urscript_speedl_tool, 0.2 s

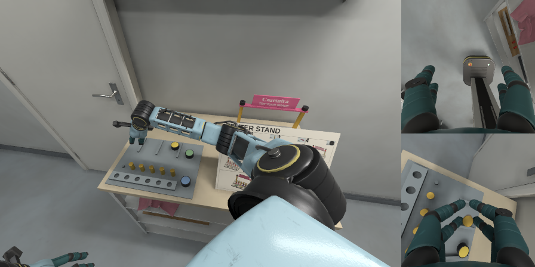R -289 510 499, -46 82 33, -11 -42 90, 6, tips 19 -12 129, 19 10 129, -19 16 131, -19 -17 131. L -349 547 12, 0 100 0, 64 0 77, 112, tips 19 66 131, 19 -66 131, -19 -66 131, -19 66 131. Base. Head -50 45. Camera 666, 0 70 71, 100 0 0

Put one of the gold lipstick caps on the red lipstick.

speedl(in_tool([-0.115, 0.075, -0.076, -0.30, -0.09, -0.68]), a=5) # right
rq_move(243) # right
set_thumb([0.000, 0.000, 0.000]) # right
set_index([0.000, 0.000, 0.000]) # right
set_middle([0.000, 0.000, 0.000]) # right
set_ring([0.000, 0.000, 0.000]) # right
speedl(in_tool([0.000, 0.000, 0.000, 0.00, 0.00, 0.00]), a=5) # left
rq_move(0) # left
set_thumb([0.000, 0.000, 0.000]) # left
set_index([0.000, 0.000, 0.000]) # left
set_middle([0.000, 0.000, 0.000]) # left
set_ring([0.000, 0.000, 0.000]) # left
set_base([0.000, 0.000, 0.00])
set_head([0.00, 0.00])
